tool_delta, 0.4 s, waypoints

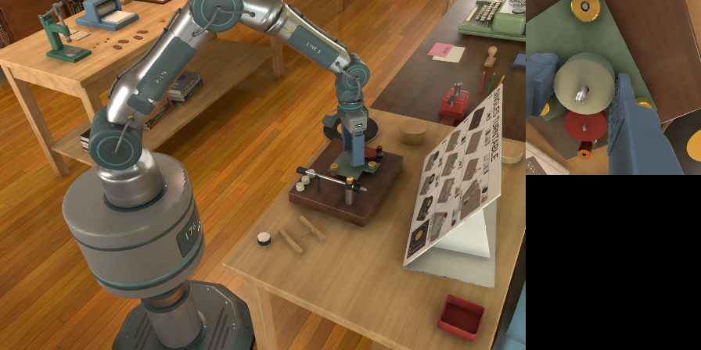R 163 802 1048, 0 100 0, -22 1 98, 49. Base. Camera 876, -7 63 77, 99 10 0

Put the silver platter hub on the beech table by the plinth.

R500499473499500500490
